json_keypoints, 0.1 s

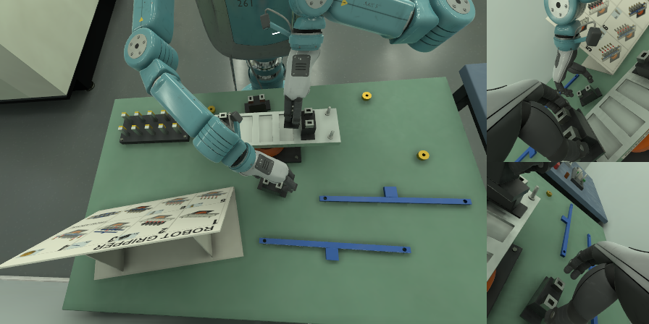R 626 16 79, 1 -1 -100, 34 94 0, 63, tips 15 8 125, 21 86 125, 4 86 126. L 472 69 175, 0 0 -100, -99 11 0, 48, tips 15 -15 124, 22 -78 125, 5 -78 125. Base. Camera 808 22 678, -36 -13 -92, -2 99 -13
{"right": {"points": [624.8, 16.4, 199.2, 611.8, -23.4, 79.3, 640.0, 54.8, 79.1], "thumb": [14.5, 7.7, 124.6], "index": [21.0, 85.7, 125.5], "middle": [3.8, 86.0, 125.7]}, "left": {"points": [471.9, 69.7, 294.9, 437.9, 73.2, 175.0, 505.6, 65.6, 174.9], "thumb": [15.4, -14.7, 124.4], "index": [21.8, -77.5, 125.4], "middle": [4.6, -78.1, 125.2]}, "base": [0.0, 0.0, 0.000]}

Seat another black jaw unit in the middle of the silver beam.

{"right": {"points": [624.6, 16.7, 199.4, 611.7, -23.3, 79.5, 639.9, 55.4, 79.4], "thumb": [14.6, 7.8, 124.6], "index": [21.0, 85.8, 125.5], "middle": [3.8, 86.1, 125.7]}, "left": {"points": [478.5, 57.2, 261.9, 451.8, 57.2, 142.0, 505.1, 56.4, 141.9], "thumb": [17.2, -41.4, 118.4], "index": [20.2, -59.2, 121.3], "middle": [4.8, -67.7, 122.5]}, "base": [0.1, 0.0, 0.000]}
